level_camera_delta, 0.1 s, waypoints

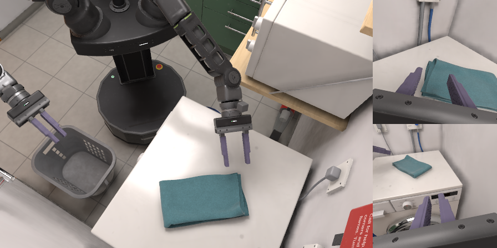R -386 797 347, 68 47 -56, -57 -16 -81, 18. L 171 845 285, 13 49 -86, -99 2 -14, 56. Camera 1810, 1 90 44, 100 -1 0

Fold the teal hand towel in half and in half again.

R500500500500500500500 L508514460500496502491
